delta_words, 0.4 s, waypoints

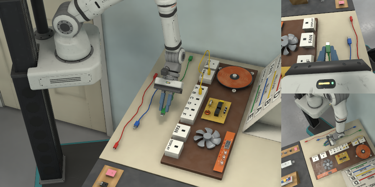R 48 1321 1391, -23 72 -66, -94 1 34, 15. Base. Camera 1399, -2 66 75, 100 4 0

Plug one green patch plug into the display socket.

R right 8 up 15 near 41 tipaway 15 ccw 2 tipright 19 close 15 B500500500
